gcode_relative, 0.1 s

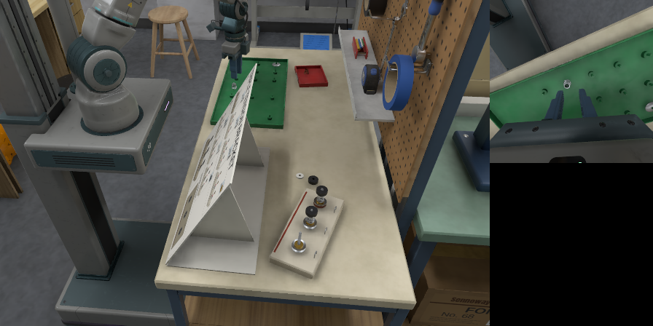R 358 358 881, 1 0 -100, 31 95 1, 28. Base. Camera 504 -848 1546, -8 74 -66, 100 9 -1

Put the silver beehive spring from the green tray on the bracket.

G91 G1 X-0.5 Y-0.4 Z-2.4 A0.0 B0.1 C-0.9 S27.6
